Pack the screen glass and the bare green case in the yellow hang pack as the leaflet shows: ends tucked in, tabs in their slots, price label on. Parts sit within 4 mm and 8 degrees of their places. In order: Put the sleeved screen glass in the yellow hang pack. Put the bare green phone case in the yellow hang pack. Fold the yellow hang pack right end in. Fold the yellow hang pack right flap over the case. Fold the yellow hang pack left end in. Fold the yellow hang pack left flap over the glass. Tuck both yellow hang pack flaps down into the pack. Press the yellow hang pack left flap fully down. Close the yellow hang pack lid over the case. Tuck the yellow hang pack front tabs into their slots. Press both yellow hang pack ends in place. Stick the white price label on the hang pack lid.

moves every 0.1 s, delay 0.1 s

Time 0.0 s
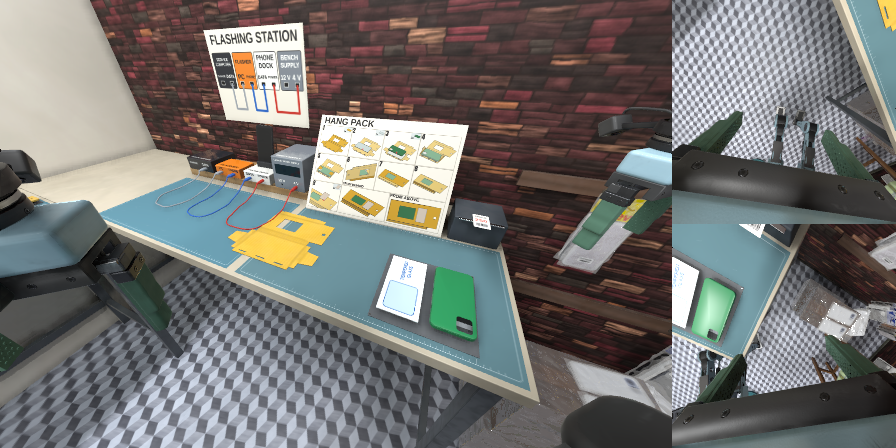C535 R604551319500600500595500531110e641516254 L442551278500600500595500531110e381531246 E482535

hold
B501501498
B503504494
B505508489
B508512484
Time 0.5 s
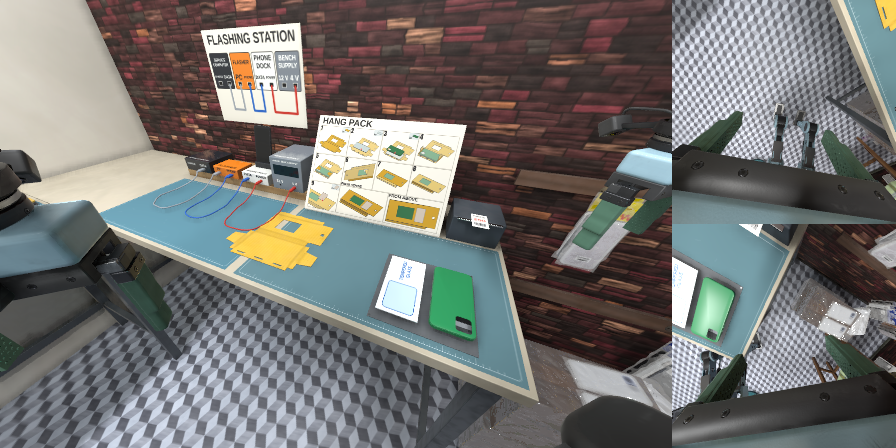C535 R604552319500600500595500531110e641516254 L442551278500600500595500531110e381531245 E482535

B511516478
B514520472
B516523468
B518526464
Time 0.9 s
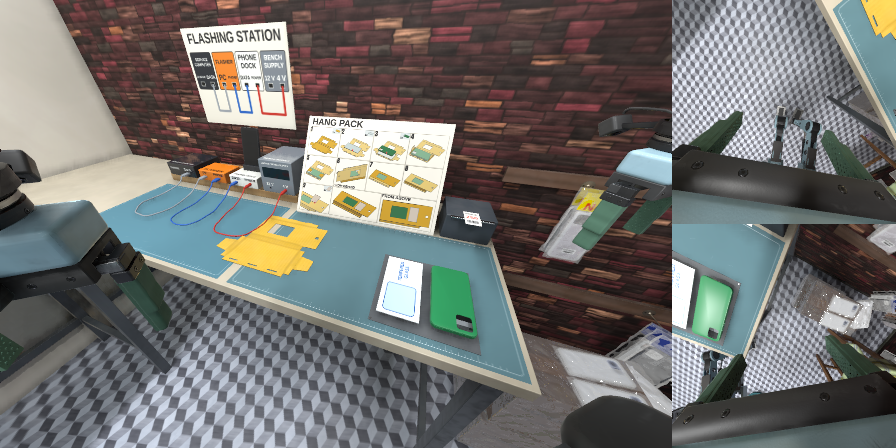C535 R604551319500600500595500531110e642516255 L442551278500600500595500531110e382531244 E482535

B520528460
B522531456
B524533453
B525534451
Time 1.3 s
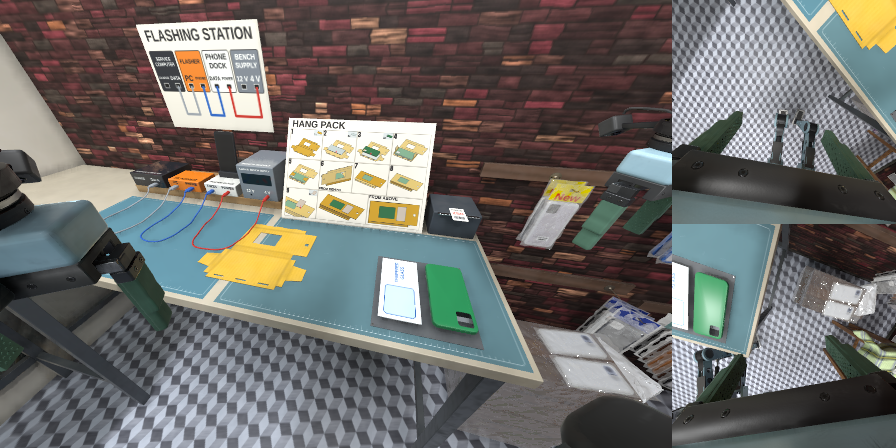C535 R604551319500600500595500531110e642516256 L442551278500600500595500531110e382531243 E482535

B526536449
B527537448
B527537448
B527536448
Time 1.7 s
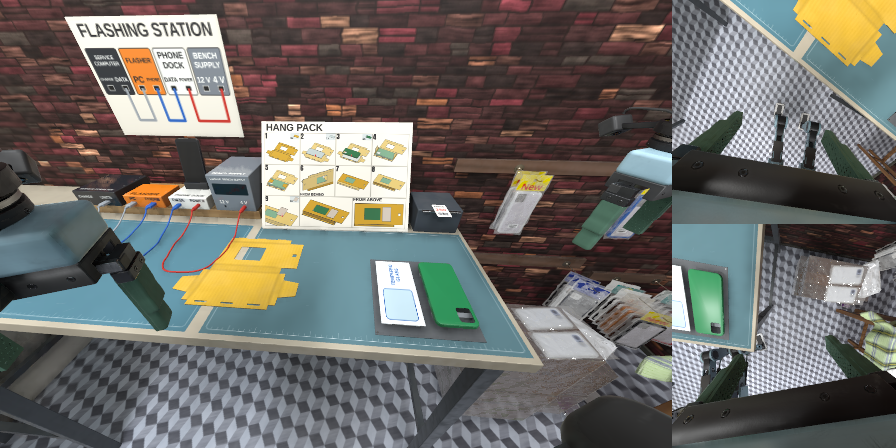C535 R604551319500600500595500531110e643517256 L442551278500600500595500531110e383531243 E482535

B527536448
B526535449
B525534451
B523532454
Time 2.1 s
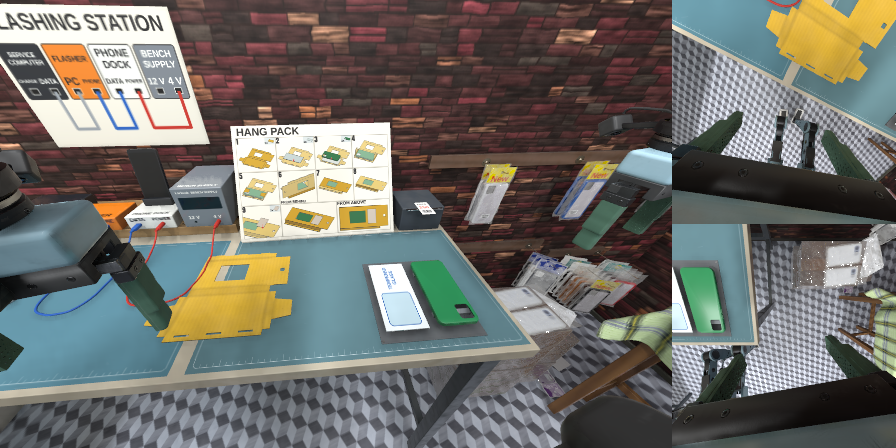C535 R604551319500600500595500531110e642517256 L442551278500600500595500531110e383531243 E482535

B522531457
B520528461
B517525465
B515522469
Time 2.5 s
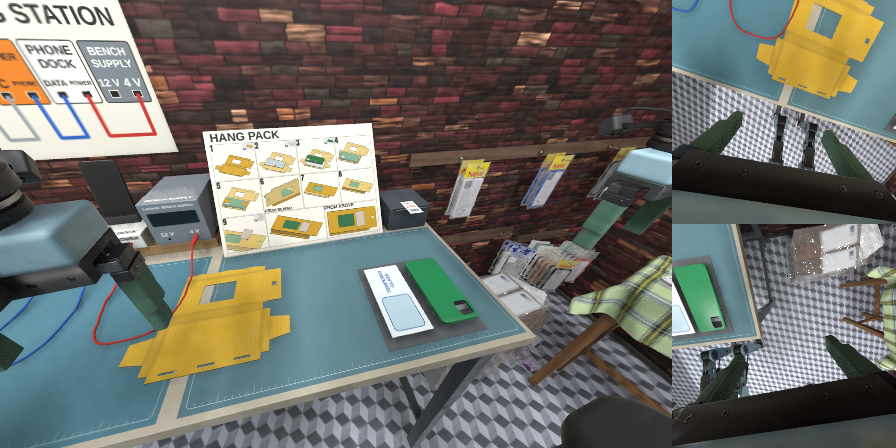C535 R604551319500600500595500531110e642516255 L442551278500600500595500531110e382531244 E482535

B513519474
B511515479
B508511484
B505507490
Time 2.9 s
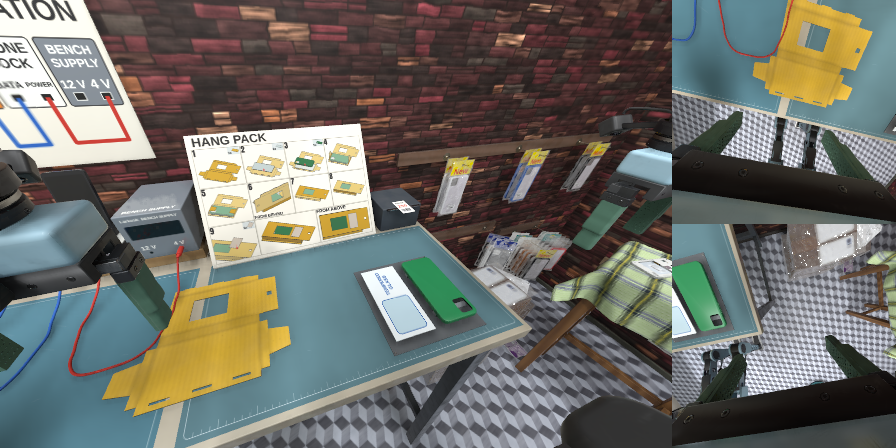C535 R604551319500600500595500531110e641516254 L442551278500600500595500531110e381531246 E482535

B502503495
hold
hold
hold
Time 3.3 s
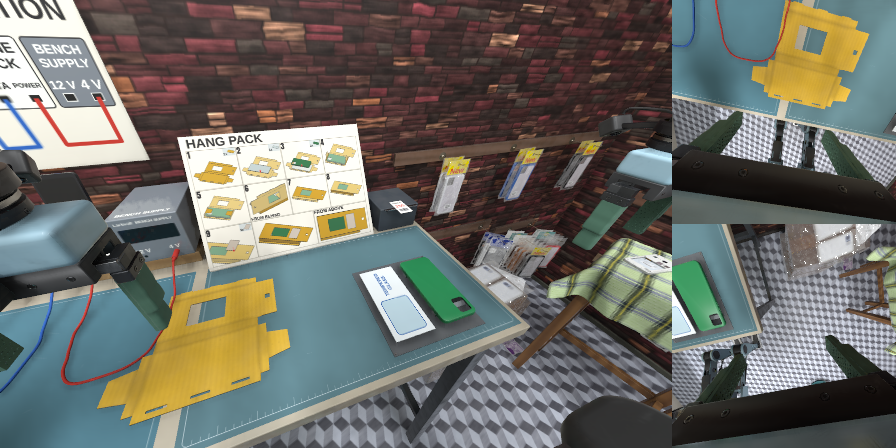C535 R604551319500600500595500531110e641516254 L442551278500600500595500531110e381531246 E482535

hold
E501501
E509513
E526537
E542560
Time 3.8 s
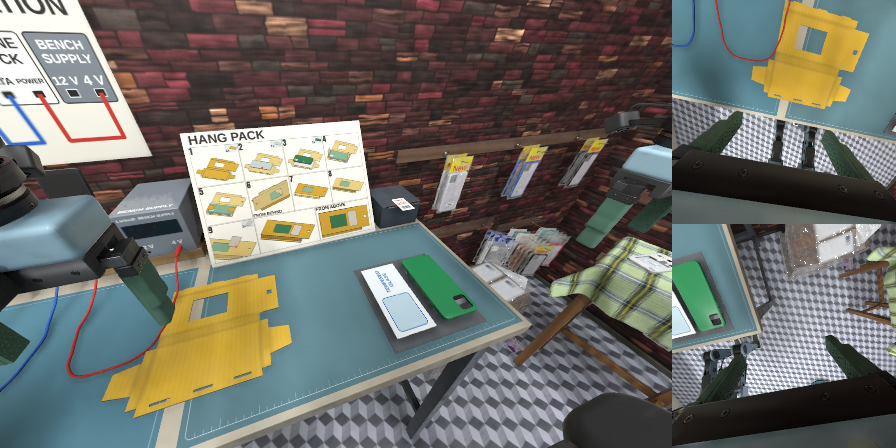C536 R606551317500600500596500529110e642516252 L443551280500600500596500529110e382531249 E483536

E547567
E535550
hold
hold
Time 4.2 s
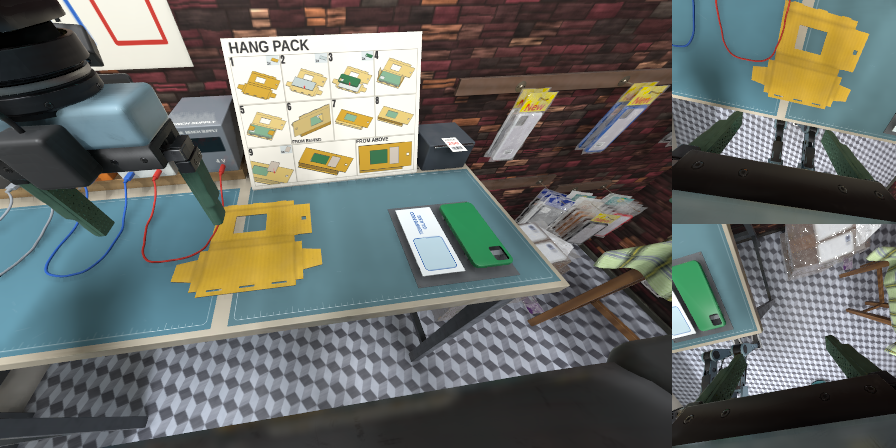C551 R620546301500600500599500512110e643511230 L452546292500600500599500512110e387526272 E493551

hold
hold
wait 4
L502501499499500499500
L504502497498499498500
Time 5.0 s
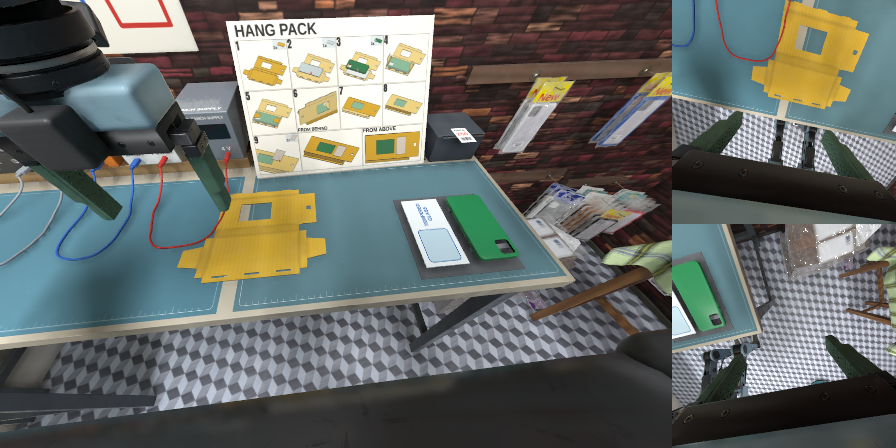C552 R620546299500600500599500511110e643511228 L453546293500600500599500511110e387526274 E494552

L506503494497498496500e498500498
L508503492496498495500
L510503491494497494500e497501498
L513504489493496492500
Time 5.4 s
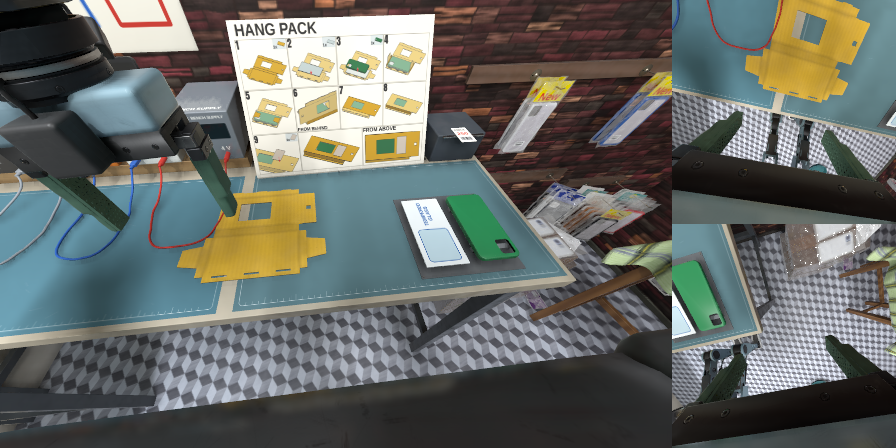C552 R621545299500600500599500511110e643511228 L456547290506600495599495514110e387526274 E494552

L515504486491495491500e495502496
L517503484489494490500
L519501483488493489500e494503496
L520500481486492488500e493503495
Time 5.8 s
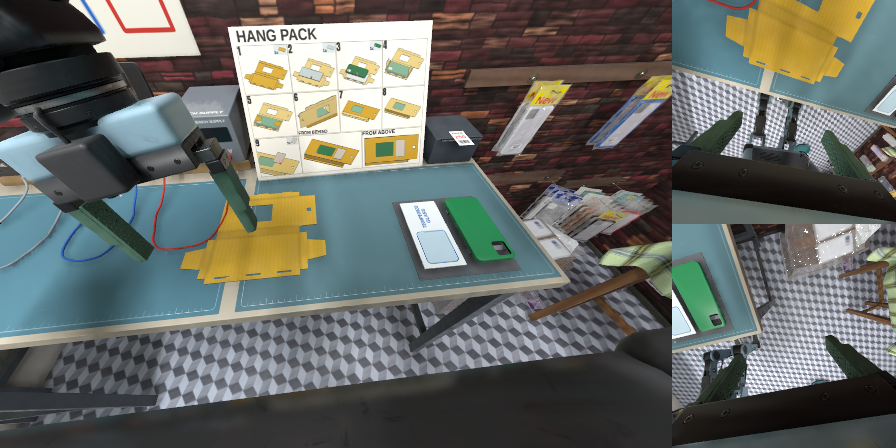C552 R620548300500600500599500511110e644512229 L463550285521596482596484524110e385529273 E494552

L521496479484490487500e493503494
L523493479482488487500e493504494
Re499501500 L524490479479487487500e493504494
L524486480477486487500e493505494
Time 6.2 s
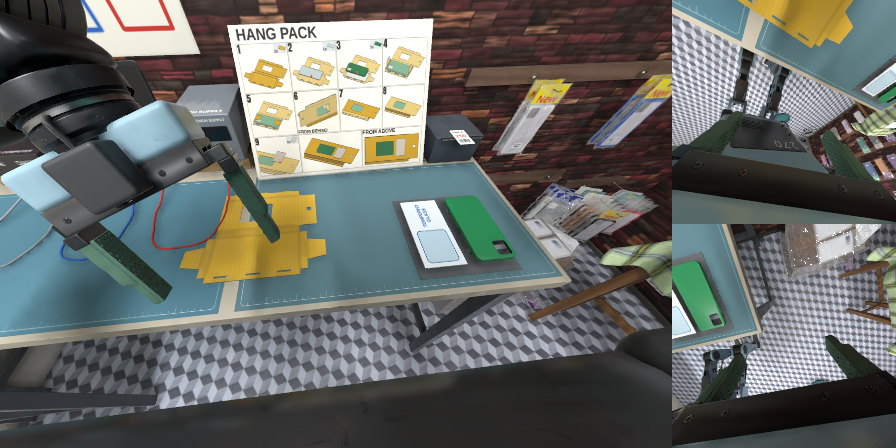C552 R621547300500600501599500511110e644512228 L473548276543583465586475544110e383530271 E494552

L524481483475484487500e492506493
L524476487472482487500e492504492
L523475491469481488500e491506492
L522472498468481488500e492506492
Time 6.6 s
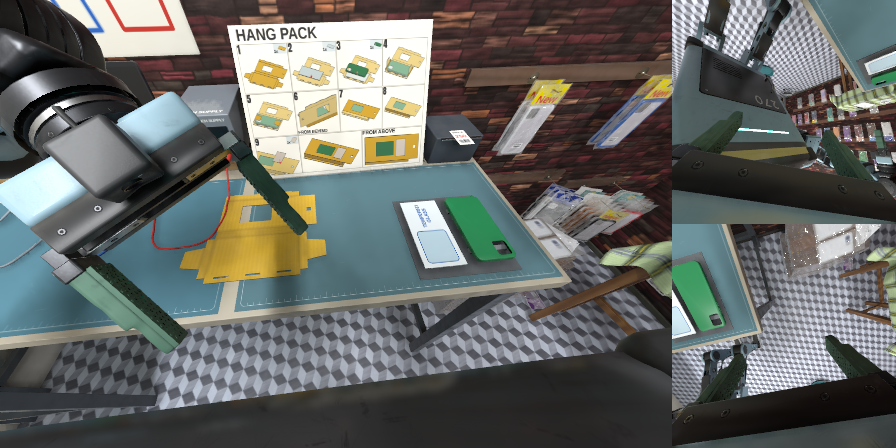C552 R621547300500600500599500511110e644511228 L482540269564560452570481569110e379532268 E494552

L520468505466480489500
L517467513464478490500e491505491
L514470522462478490500e491504491
L511470530462477490500
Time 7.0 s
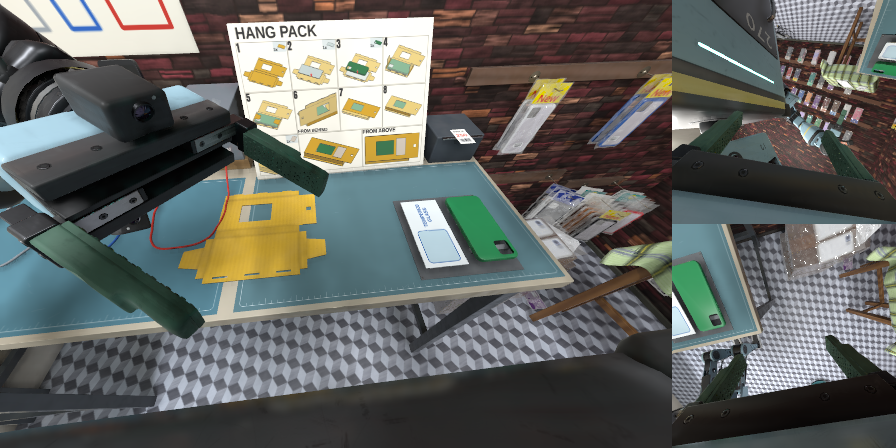C552 R620546299500600500599500511110e643510228 L492524272588518456541519590110e376532264 E494552

L508472538463477491500e493502492
L503479546463477491500e494500492
L499484552464476492500
L494491556465476493500e496501494
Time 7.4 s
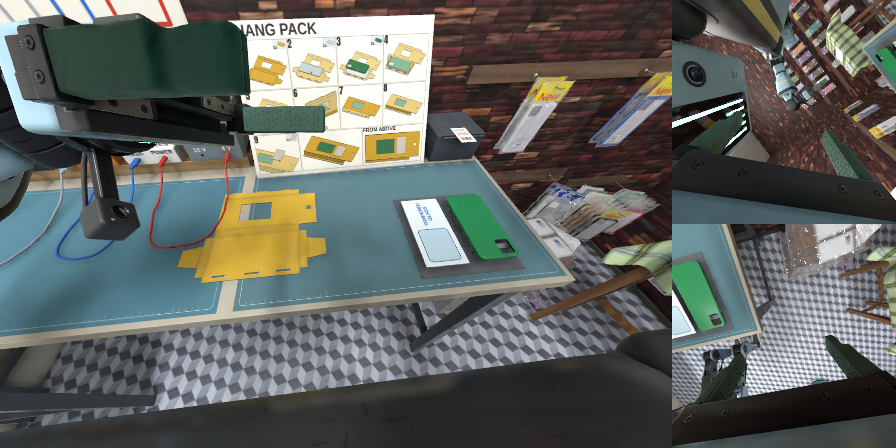C552 R620546299500600500599500511110e643511228 L495513290599488488517563576110e373534261 E494552

Re499502500 L490498558466475493500
L486504557468475495500
L482511555469475496500
L478513552471475498500e499492497
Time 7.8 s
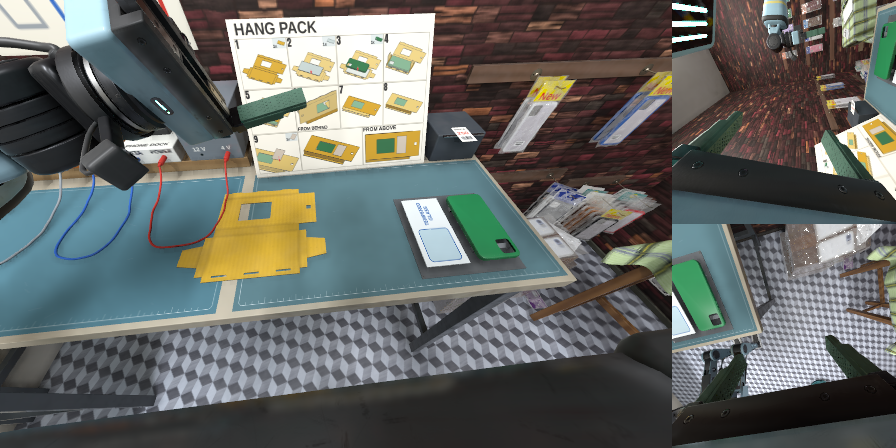C552 R620545299500600500599500511110e643510228 L490512315594484532502592539110e372533259 E494552

Re501500500 L475522547471476500500
L472528543470476501500
L471530534472477502500e500494499
L470539526472479504500e500499500
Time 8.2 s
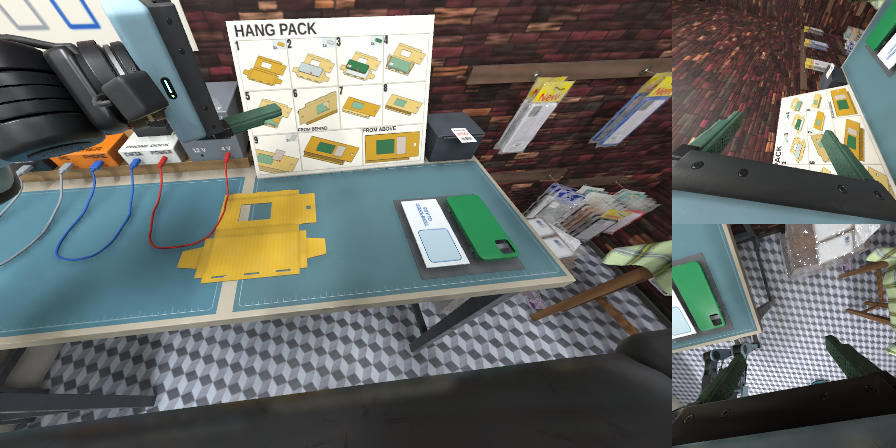C552 R621545299500600500599500511110e643510228 L478523334576505565497600496110e372530258 E494552

L470537518473481505500
L470539510473482505500
L470538502473483506500e501495500
L471537494473484507500
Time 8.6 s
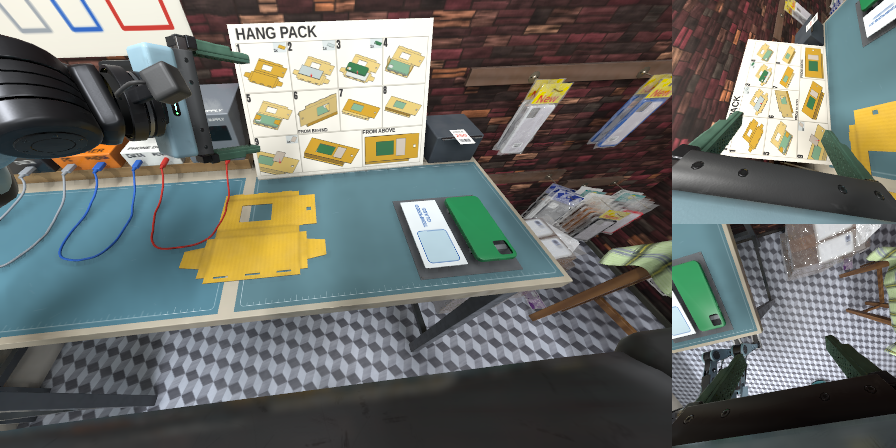C552 R620547299500600500599500511110e643511228 L465541341554539574497589455110e371529258 E494552

L473535488475486507500
L474533483476487508500
L475530479476489508500
L477525476477490508500
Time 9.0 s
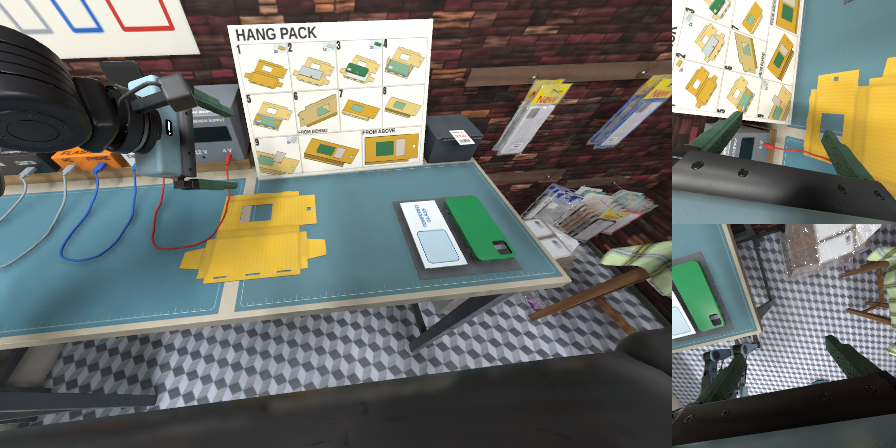C552 R620547300500600500599500511110e644511228 L453556335534570562502566425110e371528258 E494552

L478521474478491508500
L480517473479493507500
L481514473481494507500
L483511473483495507500
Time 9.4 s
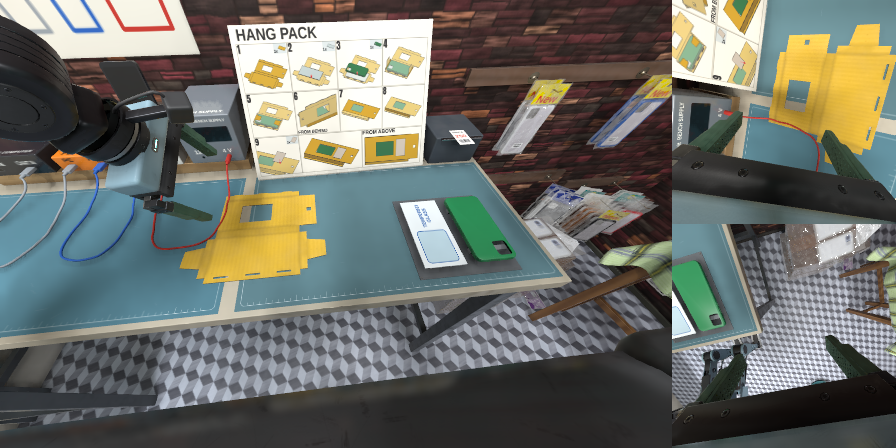C552 R620547300500600500599500511110e644511228 L444565323519590539506539408110e371526257 E494552

L485508473484496507500
L487505476485497506500
L488503478487498506500
L489501480488498505500
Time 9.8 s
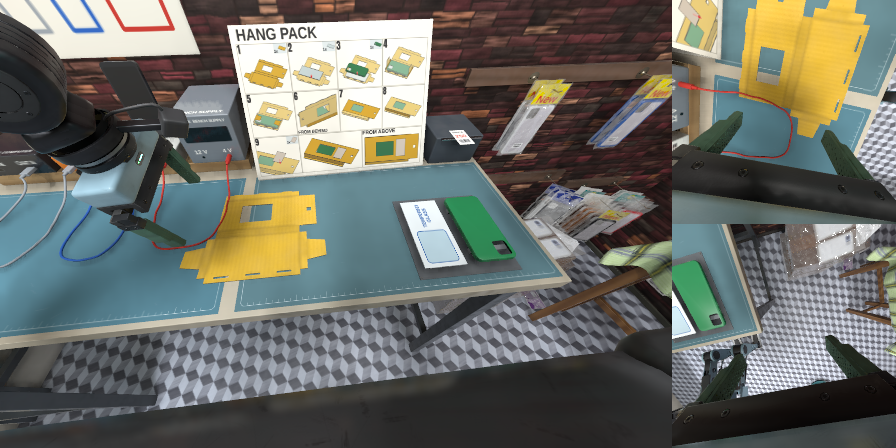C552 R620547300500600500599500511110e644511228 L438568312508598518509517402110e371524257 E494552

L491500483490498504500
L493500486492499504500
L494500488493500503500
L496500492495500502500
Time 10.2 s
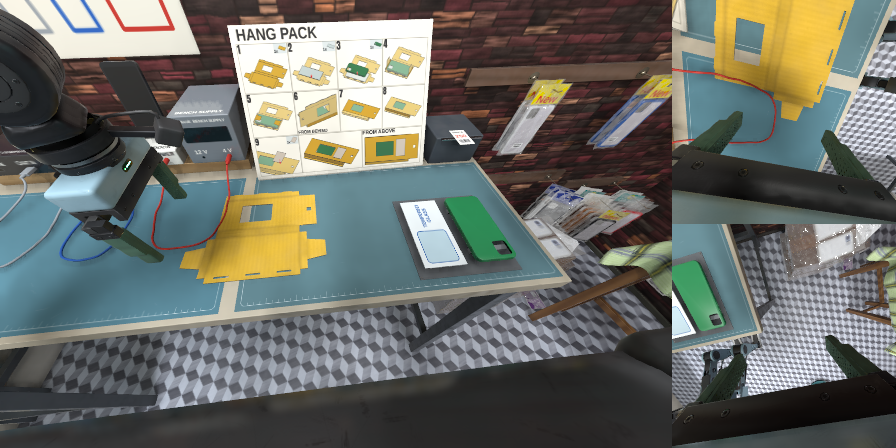C552 R620547300500600500599500511110e644511228 L434568305502600504510504401110e372524257 E494552

L497500495497499501500
hold
hold
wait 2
R500502500500499501500
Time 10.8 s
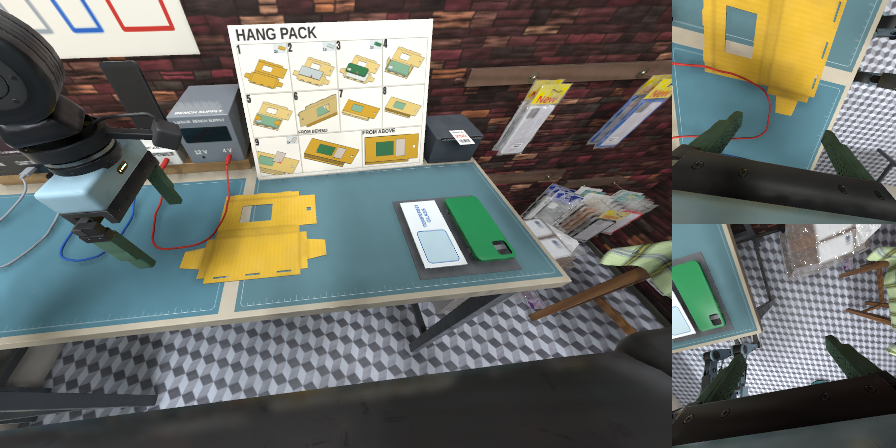C552 R620547300500600500599500511110e644511228 L433568303501600500511500401110e372523257 E494552

R499504500500496502500
R499507501500493502500
R498511501500490503500
R495514502501487505500 L500500499
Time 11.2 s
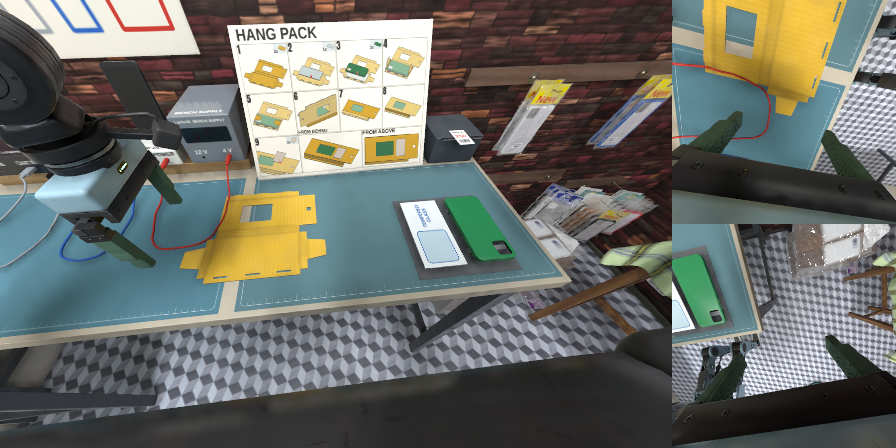C552 R620549300497600500598503518110e644513229 L433568303501600500511500401110e372523257 E494552

R493517503501483506500e505520505
R490519505501480507500e505524508
R487520507502477507500e504526511 L500500501
R482521508503474507500e503527513
